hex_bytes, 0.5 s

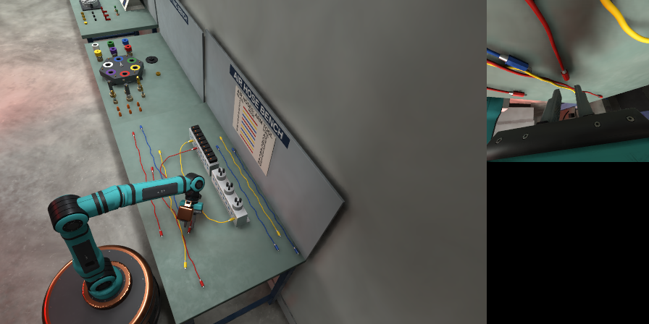R -155 1399 715, -8 75 -66, 99 0 -11, 26. Base. Camera 1450, 7 77 63, 100 -9 0

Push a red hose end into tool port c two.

8D38038DB800800800C2C800800800
